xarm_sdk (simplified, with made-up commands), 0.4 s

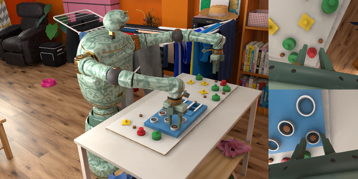R 697 -225 57, 1 0 -100, 100 0 1, 41. L 657 423 105, 0 0 -100, 0 100 0, 33. Base. Camera 1222 -1212 786, -55 71 -43, 81 59 -6
right.set_servo_cartesian([697.4, -225.1, 56.8, 179.6, 0.1, 89.7])
right.set_gripper_position(313)
left.set_servo_cartesian([656.8, 422.7, 105.4, -179.9, -0.2, -180.0])
left.set_gripper_position(255)
base.move(0.0, 0.0, 0.0)

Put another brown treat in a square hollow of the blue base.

right.set_servo_cartesian([691.3, -239.1, 78.7, 179.6, 0.1, 89.7])
left.set_servo_cartesian([656.3, 432.7, 95.6, -179.9, -0.1, -180.0])
base.move(0.1, -0.1, 0.0)
